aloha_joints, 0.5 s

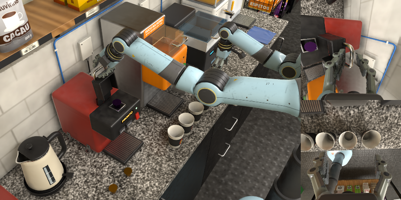R joints 27 0 81 0 -108 0, 515 -241 199, 0 0 -100, 0 -100 0, 104. L joints 68 7 40 6 -70 85, 799 311 438, 62 0 -79, 79 1 62, 30. Torso joints 749. Camera 99 959 1177, 41 -59 -70, -82 -57 0
[1.182, 0.114, 0.694, 0.102, -1.215, 1.486, 0.29, 0.474, 0.000, 1.408, 0.000, -1.883, 0.000, 1.00, 0.749]

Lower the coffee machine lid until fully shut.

[1.181, 0.113, 0.696, 0.101, -1.216, 1.486, 0.07, 0.474, 0.000, 1.408, 0.000, -1.883, 0.000, 1.00, 0.749]
